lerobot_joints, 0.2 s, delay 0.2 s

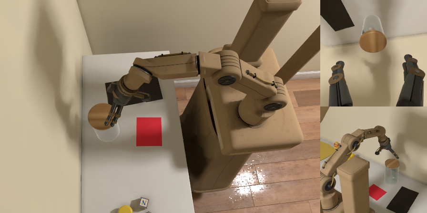R joints 96 45 58 -14 58 -106, 13 -498 1064, -3 -46 -89, 100 -9 2, 106, tips 0 -70 119, 10 68 120, -10 69 120. Torso joints 505. Camera 374 -426 1835, -40 10 -91, 11 99 6
{"j1.pos": 95.8, "j2.pos": 45.4, "j3.pos": 57.6, "j4.pos": -14.2, "j5.pos": 58.4, "j6.pos": -106.5, "grip.pos": 100, "thumb_x.pos": 0.0, "thumb_y.pos": -69.8, "thumb_z.pos": 118.8, "index_x.pos": 9.7, "index_y.pos": 68.4, "index_z.pos": 119.6, "middle_x.pos": -9.7, "middle_y.pos": 68.7, "middle_z.pos": 120.0, "t1.pos": 505.0}

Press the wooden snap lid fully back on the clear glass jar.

{"done": true}
